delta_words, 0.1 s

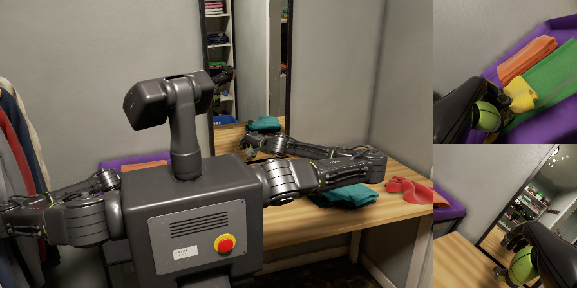R 84 566 1204, -26 82 51, -36 -58 73, 39, tips 15 20 124, 21 74 125, 4 74 125, -13 75 121, -27 76 109. L -413 670 1119, -8 94 33, 21 34 -92, 0, tips 19 -42 123, 25 -55 125, 4 -51 126, -11 -43 120, -27 -49 109. Base. Camera 1580, -2 40 92, 100 6 0

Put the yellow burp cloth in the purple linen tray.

R right 0t500500500i500499500m500500500r500500500l500499500 L up 1 near 2 tipaway 0 open 1t501469483i494518492m501511494r500499500l500500500 B500500500
